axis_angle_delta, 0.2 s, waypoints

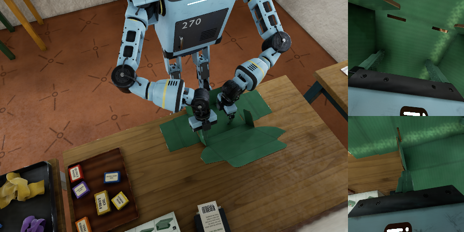R 549 -167 103, 37 1 -93, -2 100 0, 0. L 434 1 15, 0 0 -100, 100 1 0, 110. Base. Camera 869 -406 999, -46 14 -88, 35 94 -3

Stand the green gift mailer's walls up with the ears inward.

right position: -2.5 0.1 -0.7; rotation: -0.02 1.00 0.00 3.8
left position: 0.0 0.1 -1.4; rotation: 0.28 0.08 0.95 0.5; gripper: 11.0
base: 0.0 0.0 0.0
